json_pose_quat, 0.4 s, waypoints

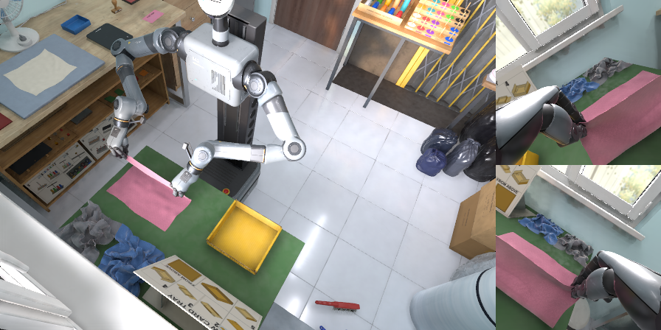R 539 -163 126, 8 15 -99, 99 8 9, 0, tips 16 42 125, 24 52 125, 6 50 126, -13 42 59. L 539 139 128, 10 -16 -98, -99 5 -11, 0, tips 17 -35 124, 24 -48 124, 6 -46 124, -13 -42 59. Base. Camera 919 627 1274, -48 -24 -84, -55 83 8
{"right": {"position": [0.539, -0.163, 0.126], "rotation": [0.023, -0.674, -0.733, -0.082], "gripper": 0.000, "thumb": [0.016, 0.042, 0.125], "index": [0.024, 0.052, 0.125], "middle": [0.006, 0.050, 0.126], "ring": [-0.013, 0.042, 0.059]}, "left": {"position": [0.539, 0.139, 0.128], "rotation": [0.018, 0.685, -0.723, 0.091], "gripper": 0.000, "thumb": [0.017, -0.035, 0.124], "index": [0.024, -0.048, 0.124], "middle": [0.006, -0.046, 0.124], "ring": [-0.013, -0.042, 0.059]}, "base": [0.000, 0.000, 0.000]}

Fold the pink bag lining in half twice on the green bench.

{"right": {"position": [0.566, -0.163, 0.135], "rotation": [0.072, -0.682, -0.726, -0.041], "thumb": [0.019, 0.067, 0.115], "index": [0.023, 0.038, 0.120], "middle": [0.006, 0.039, 0.120], "ring": [-0.013, 0.042, 0.057]}, "left": {"position": [0.566, 0.139, 0.137], "rotation": [0.071, 0.692, -0.717, 0.051], "thumb": [0.019, -0.054, 0.117], "index": [0.023, -0.038, 0.120], "middle": [0.006, -0.039, 0.120], "ring": [-0.013, -0.043, 0.057]}}
